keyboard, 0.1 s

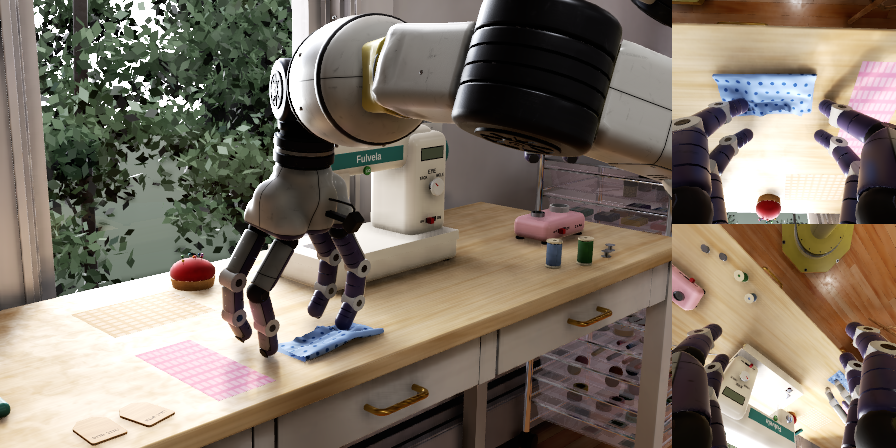R 342 193 1443, 0 100 0, -3 0 -100, 202, tips 29 -117 235, 29 116 235, -29 116 235, -29 -116 235. L -61 422 1174, -7 99 8, -72 0 -69, 116, tips 29 70 234, 29 -72 234, -29 -70 235, -29 69 235. Camera 1209, 0 23 97, 100 0 0

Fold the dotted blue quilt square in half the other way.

L> a1 x3 index 0 1 1
